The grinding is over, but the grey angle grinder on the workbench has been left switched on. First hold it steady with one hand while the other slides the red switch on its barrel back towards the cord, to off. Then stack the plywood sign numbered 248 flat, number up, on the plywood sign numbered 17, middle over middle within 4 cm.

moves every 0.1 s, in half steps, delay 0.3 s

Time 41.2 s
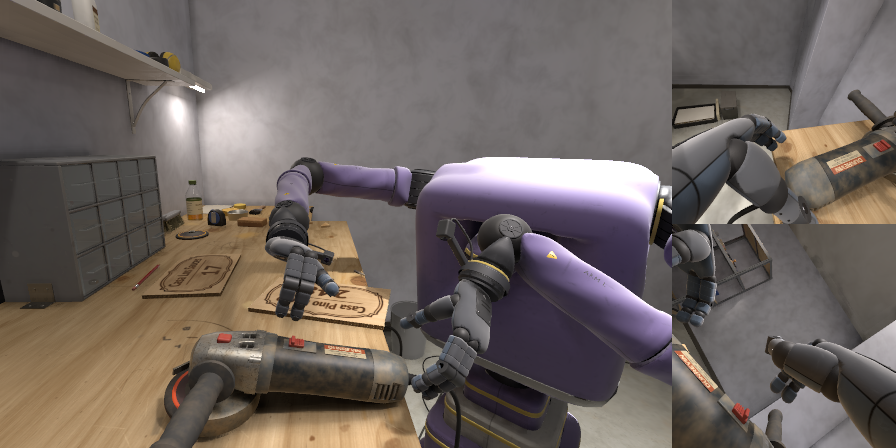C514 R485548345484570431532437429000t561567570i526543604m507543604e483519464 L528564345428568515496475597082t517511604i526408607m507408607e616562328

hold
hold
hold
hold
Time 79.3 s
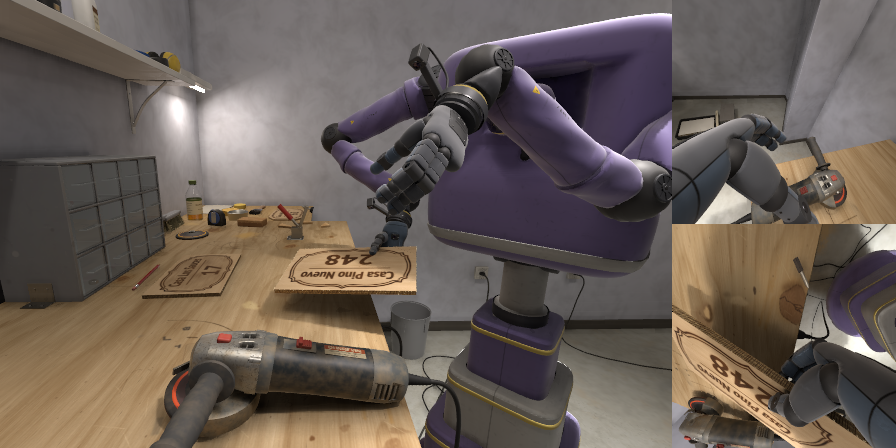C514 R520557428450505413503600505003t518528606i526547606m507547606e502493507 L515510348428568514495475597082t517511604i526408607m507408607e611514373

R403490517500534500500
R405490517502534501500
R405490517502534501500
R404490515500534500500e492482493
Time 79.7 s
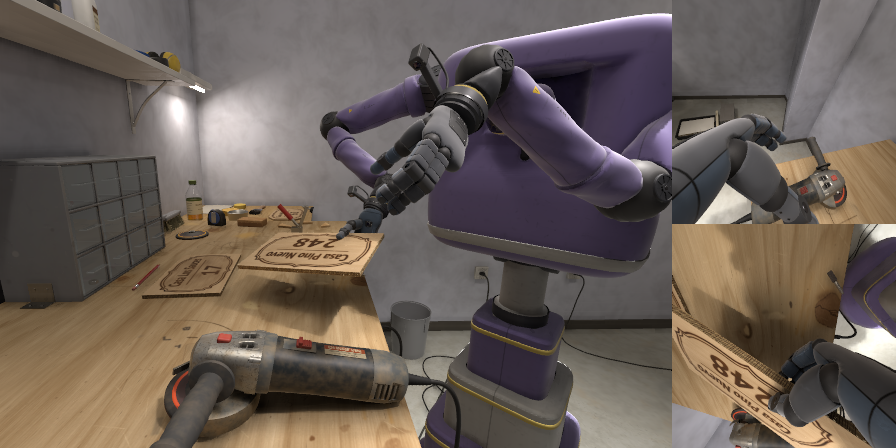C514 R500551432433505426504600503003t518528606i526547606m507547606e501485513 L515510348428568514495475597082t517511604i526408607m507408607e611514373

R404490515500534500500e490484486
R404490515502532501500
R404490515502532501500
R404488515502534501500
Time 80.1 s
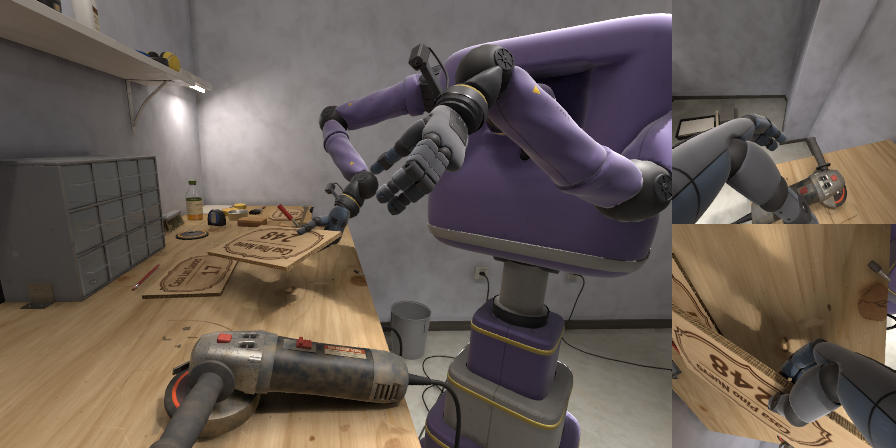C514 R478550436417506445506600502003t518528606i526547606m507547606e500481513 L515509348428568514495475597082t517511604i526408607m507408607e611514373

R403488517501534498500
R401488516501532498500
R402488514502532501500
R406488514502532501500
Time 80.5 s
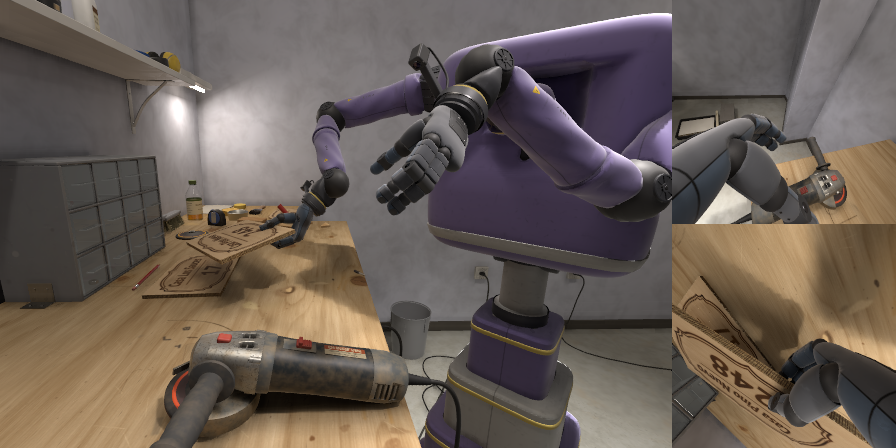C514 R456548440406508468507600502003t518528606i526547606m507547606e498479509 L515510348428568514495475597082t517511604i526408607m507408607e611514373

R419490514502530501500
R433490510502524501500t502529486m500491496
R452492509502516501500
R470492506500510500500
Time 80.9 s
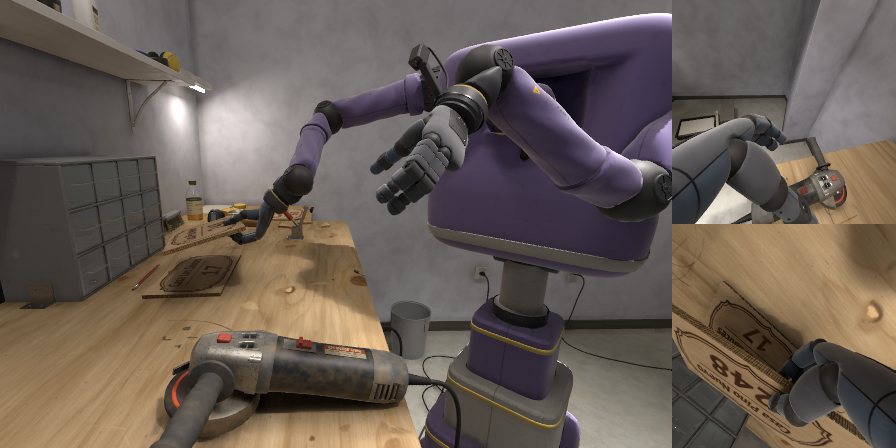C514 R434547444401509492510600500003t518528606i526547606m507547606e496480502 L515510348428568514495475597082t517511604i526408607m507408607e611514373

R486494504500506500500
R497494501
R504494499501500503500
hold
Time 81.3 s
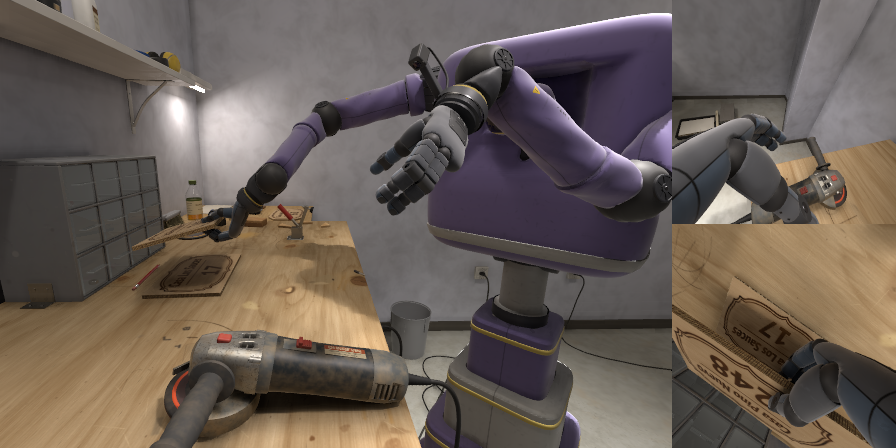C514 R422546446401511505511599499003t518528606i526547606m507547606e495481495 L515510348428568514495475597082t517511604i526408607m507408607e611514373

hold
hold
hold
hold
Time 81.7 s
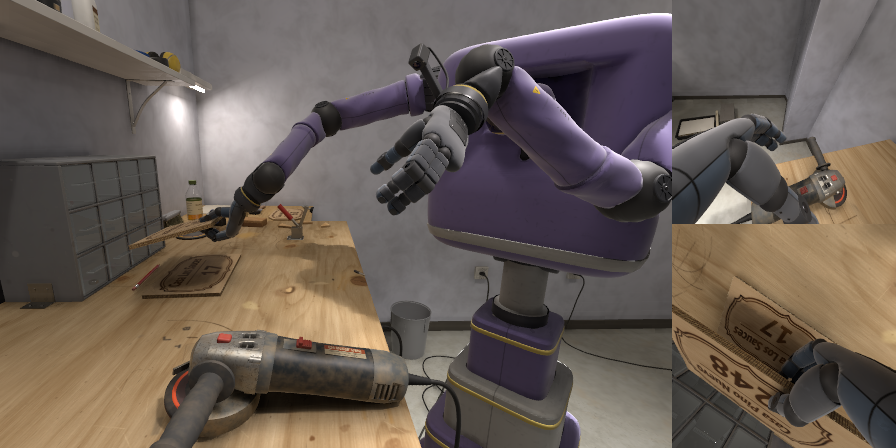C514 R421546446401510506510599499003t518528606i526547606m507547606e495481494 L515510348428568514495475597082t517511604i526408607m507408607e611514373

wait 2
R506504500499500496500
R506516500500502489500
R509530499500504483500
R511536500498506480500e497508471
R510540501497506478500t501529486i500483491
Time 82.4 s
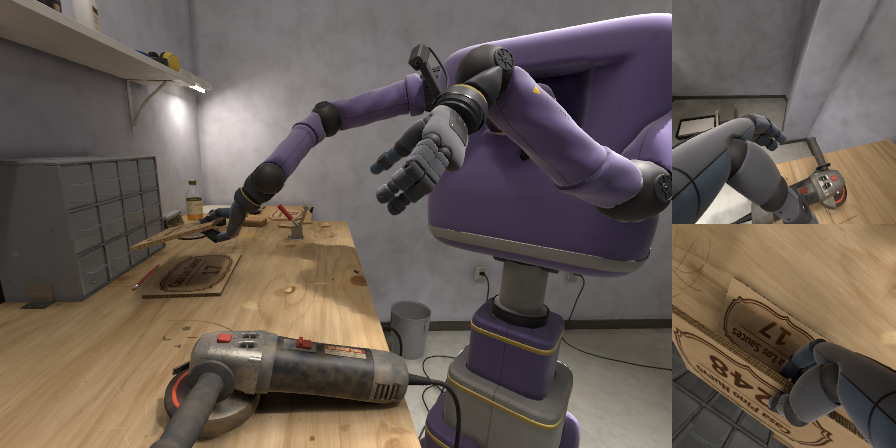C514 R422547446401513506513599499003t518528606i526547606m507547606e495481494 L515510348428568514495475597082t517511604i526408607m507408607e611514373

R509538499498504476500
R508540501498504476500
R508540501497506478500
R508536501497506478500
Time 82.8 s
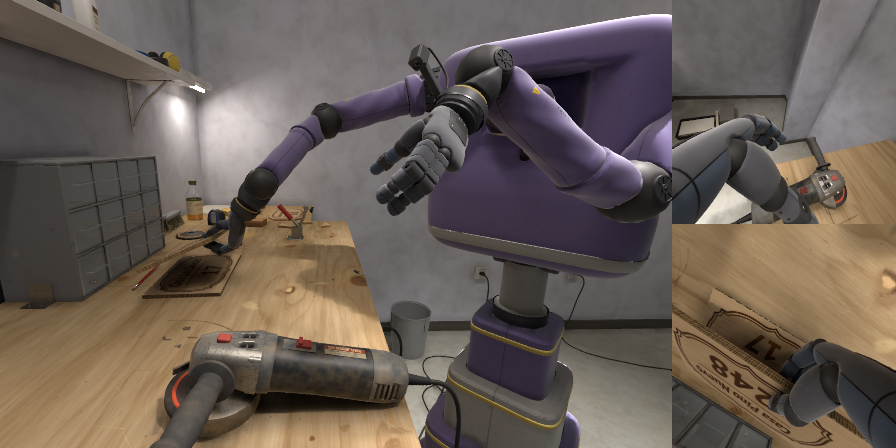C514 R423557446405529510529596496003t517528605i526547606m507547606e495483490 L515510348428568514495475597082t517511604i526408607m507408607e611515373

R509532499498504480500
R508528501500504483500i500481489m500489495
R508522501498504487500
R506516500498502489500
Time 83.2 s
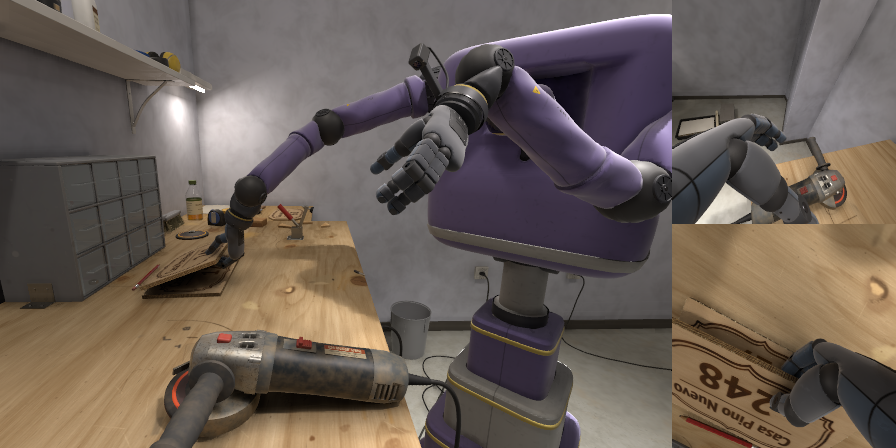C514 R424566446412546512545589493003t516530605i526548607m507548607e496487484 L515509348428568514495475597082t517511604i526408607m507408607e611515373

R506510500497502490500t503526488i500479488m500487494
hold
R506498502
Rt503525488i500478486
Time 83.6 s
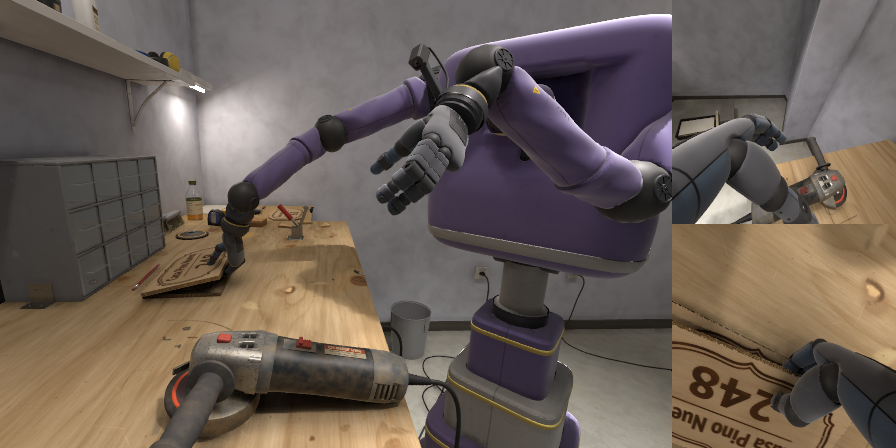C514 R425572446417555513554584492003t516531604i526549608m507549608e498492478 L515510348428568514495475597082t517511604i526408607m507408607e611515373

hold
Rt502519493i500482491m500489495
R506494502499500496500t501507498i500494497m500496498
R506494502499500491500t500499500i500501500m500501500
R504494501498500489500t500497500i500503500m500503500
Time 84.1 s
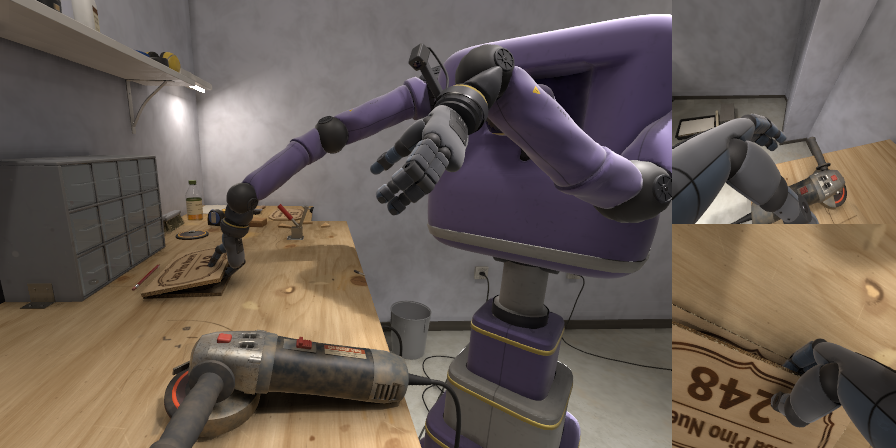C514 R425573446418555514555583491003t516531604i526550608m507550608e498493477 L515510348428568514495475597082t517511604i526408607m507408607e611515373

R504492499496500486500t500495500i500504499m500504499
R506492500498500487500t500482501i500516498m500516498
R506492500498500489500t501482501i500516498m500517498
R506494500499500491500t501489501i500510499m500515497
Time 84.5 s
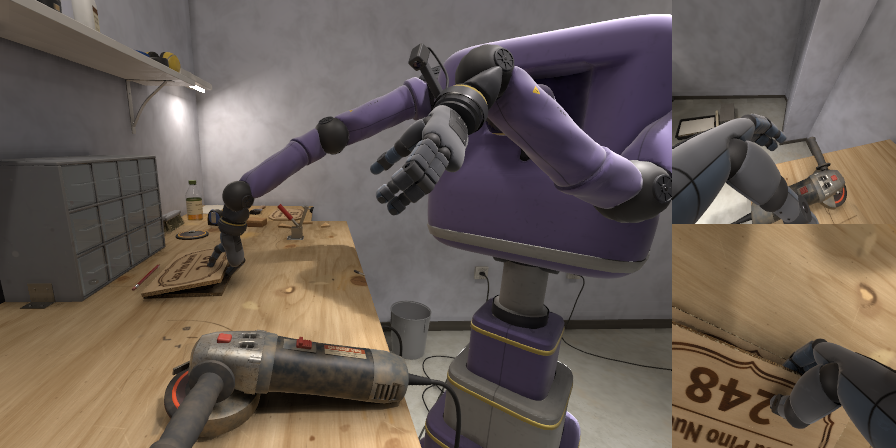C514 R425573446422561513560579490009t516529605i526553609m507553609e499493475 L515510348428568514495475597082t517511604i526408607m507408607e611515373

R508494501500500494500m500510497
R515496499m500508498
R523496502
R527498503i500500501m500507499
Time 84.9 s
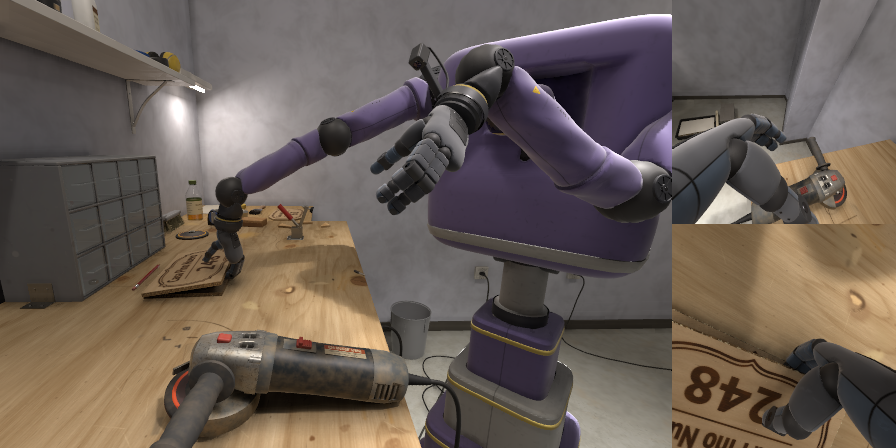C514 R425573446427567512567574489039t517512606i526567606m507567606e500494469 L515509348428568514495475597082t517511604i526408607m507408607e611514373

R529498502
R532498501
R532498501
R534498501i500499501m500505500
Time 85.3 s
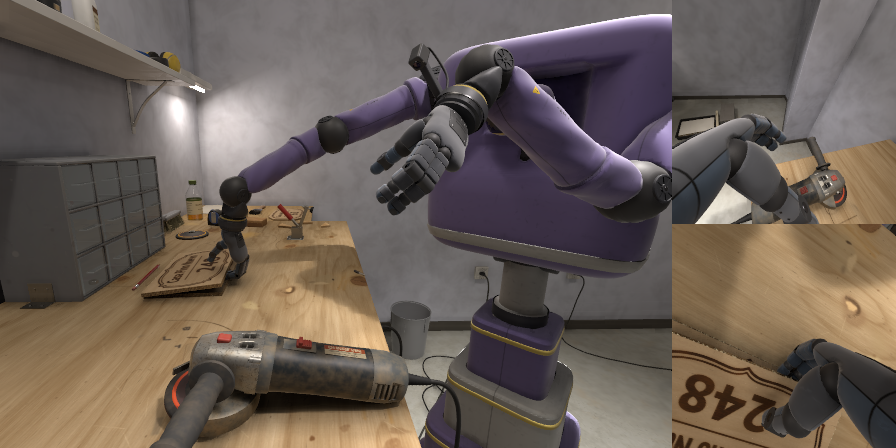C514 R429572446428568512567573489041t517512606i526569606m507569605e498493475 L515510348428568514495475597082t517511604i526408607m507408607e611515373

R534494499m500500501
R539486499498500499500m500498501e494480528
R545474499m500497501
R553456500i500498500m500498500
